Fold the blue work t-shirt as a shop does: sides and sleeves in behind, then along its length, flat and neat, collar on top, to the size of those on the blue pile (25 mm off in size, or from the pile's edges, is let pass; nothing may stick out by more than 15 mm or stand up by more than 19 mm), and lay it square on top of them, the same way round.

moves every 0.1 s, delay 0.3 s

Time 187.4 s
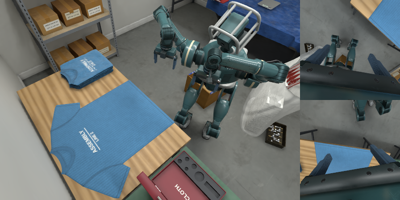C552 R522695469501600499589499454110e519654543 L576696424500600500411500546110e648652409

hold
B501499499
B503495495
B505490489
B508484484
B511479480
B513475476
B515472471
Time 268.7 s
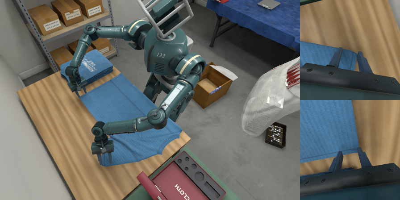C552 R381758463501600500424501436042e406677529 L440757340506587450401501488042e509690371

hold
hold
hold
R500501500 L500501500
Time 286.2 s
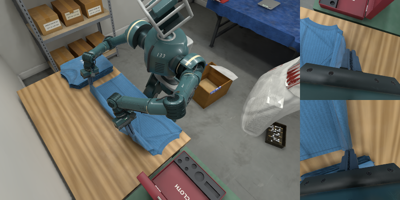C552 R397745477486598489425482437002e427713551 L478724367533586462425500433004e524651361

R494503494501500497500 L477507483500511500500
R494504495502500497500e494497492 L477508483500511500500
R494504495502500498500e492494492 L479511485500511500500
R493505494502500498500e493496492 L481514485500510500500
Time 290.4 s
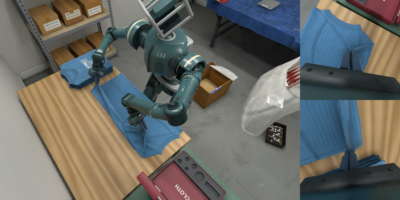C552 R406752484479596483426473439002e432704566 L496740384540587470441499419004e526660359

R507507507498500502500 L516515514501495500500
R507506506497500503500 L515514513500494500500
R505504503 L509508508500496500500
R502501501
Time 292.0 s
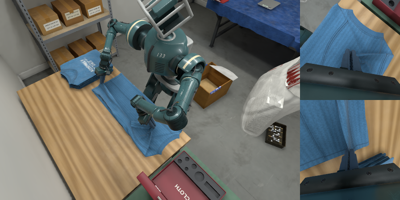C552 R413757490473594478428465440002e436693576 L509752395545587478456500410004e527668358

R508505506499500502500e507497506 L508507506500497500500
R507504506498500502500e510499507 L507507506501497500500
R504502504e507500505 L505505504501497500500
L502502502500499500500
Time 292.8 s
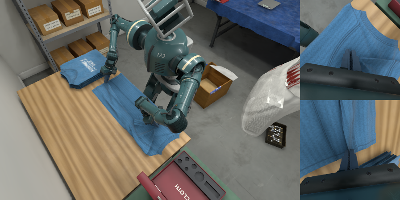C552 R419760494469591474430459441002e441688580 L515758400547587482464500407004e527673357

R500499501500500500518 L500500500500500500516
R501498501500500500530 L500500500500500500532
R502497501501500498500 L501500501
R502497501503500497526 L501499502500500500537
R500495501505500495500 L501498502
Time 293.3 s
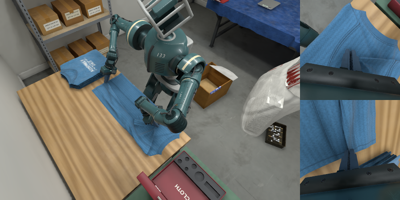C552 R419760495469591474430459441007e441688581 L515758400547587482464500407004e527673358

R499492502506500493526 L500495502500500500529
R496487502507500491500 L497489501
R494482501509500490500 L494481500
R493477497510499490500 L490472498
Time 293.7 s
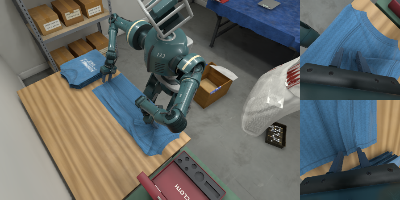C552 R419758495473594478428465440042e438685579 L515757401547587482464500407040e527673358

R492475493509500490500 L486467495
R498480486506501492500 L485472488502504504500
R505487479504500495500 L485480480505509508500
R509491475503500497500 L487485476506511510500
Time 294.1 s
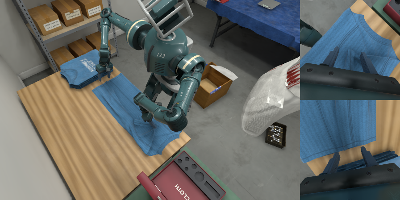C552 R417750495486598489425482436060e426668570 L513749401546587482464500407060e527668358

R509492474502500497500 L487486477506511510500e531487494
R508493476502500497500 L486485478505511510500
R508492476502500497500 L486484477505511510500
R508492476502500497500 L486485477505510510500
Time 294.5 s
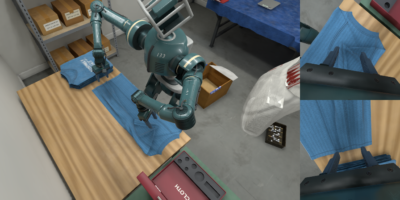C552 R417743486494600496423493436060e417650553 L506740393536592483454502411060e537661355

R507492477 L487486479505510509500
R505495486501500499500 L492491487503506505500
R502498495500500499500 L497496496501502502500
R500500500
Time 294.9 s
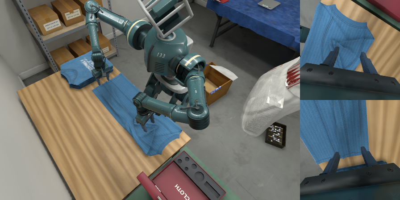C552 R420740476499600500423499436060e413643538 L500733384519597487440501420060e550658353

hold
L501501500
hold
B496500500
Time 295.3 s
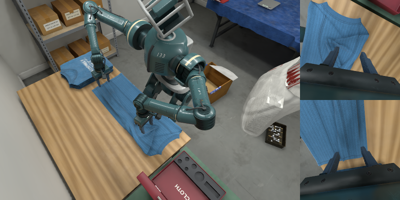C552 R422739472500600500423500436060e412642534 L497731381513599489436500423060e554658353

L500500500 B483500499
B469500498
B463500497
B469500498
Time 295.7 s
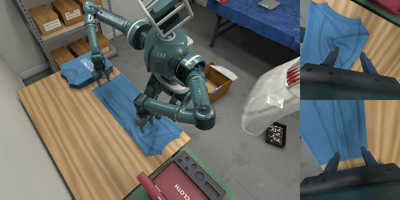C552 R422739472500600500423500436060e413642534 L498731381513598489436500423060e555658353

B485500499
hold
hold
hold
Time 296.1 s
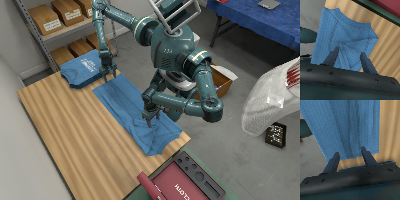C552 R433738482500600500423500437060e424642544 L508731390513598488435500424060e564658362

hold
hold
hold
hold
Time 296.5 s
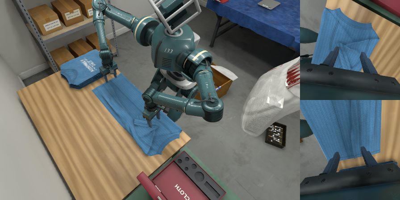C552 R432739482500600500423500437060e424642544 L508731390513598489435500424060e564658362

R499499501500501500500
R496499504500502501500
R492498507500504501500
R490497509500505501500
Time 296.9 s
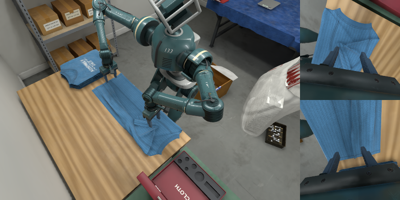C552 R433739482500600500423500437060e424642544 L508731390513598489435500424060e564658362

R487497512501507501500e505497512
R485496515501509502500e506497514
R484496517500510502500e507499519
R483496519500511502500e508501522
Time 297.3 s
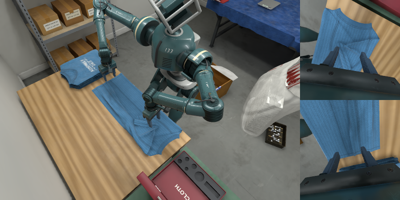C552 R430738485499600500419499441060e425642548 L508731390513598489435500424060e564658362

R484497521500512501500e509503524
R485497523500513500500e510505526
R487498524499514500500e511508527
R489501524499515499500e511511527
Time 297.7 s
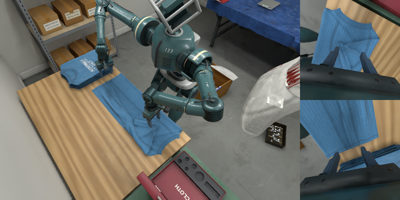C552 R423736492497600501412497453060e428642556 L508731390513598489435500424060e565658362

R492503523498515498500e512515527
R496506521498515496500
R500508518497514495500
R504511513496513494500
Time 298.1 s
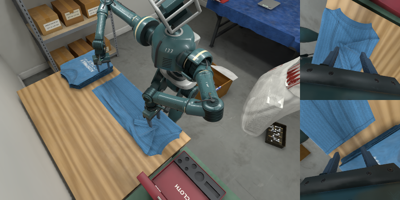C552 R418736503497600500404497473060e433645568 L508731390513598489435500424060e565658362

R508514508496512493500e509531518
R512516502496511491500e507536515
R516517495495509490500e505538510
R519517487495506490500
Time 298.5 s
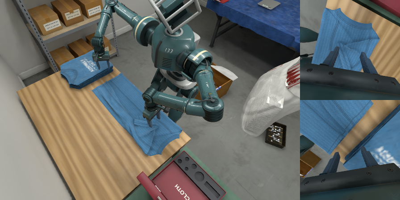C552 R418739510504600494400504494060e438655579 L508731390513598489435500424060e565658362

R522517480495504489500e499544498
R525516475495502489500e497542492
R526513469495499489500e493539485
R529510465496496490500e490537478
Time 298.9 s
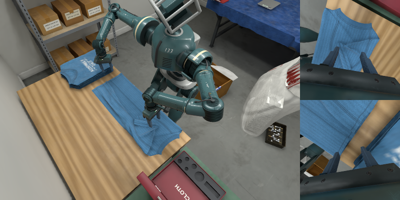C552 R424746508517598486402518506060e441672583 L508731390513598489435500424060e565658362

R530507462497493491500e487534472
R531504461498491492500e485530466
R531501461499489494500e483524462
R531498464500487496500e482517458
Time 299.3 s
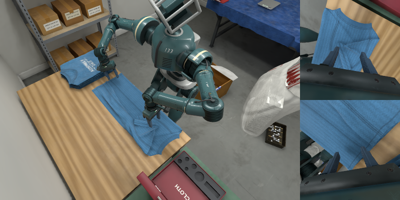C552 R436752495533592480406534504060e438689577 L508731390513598489435500424060e565658362

R530496467501485499500e482511455
R527495470502485501500e483505453
R524495474503485503500e484499452
R521495479505484505500e485493452
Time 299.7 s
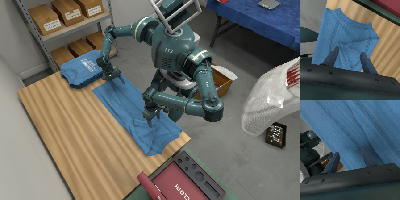C552 R449753478545588485411543488060e430700561 L508731390513598489435500424060e564658362

R517494484505484507500e487487452
R513494487506485509500e489482454
R508495490506486511500e492479456
R503496492506487513500e494476459
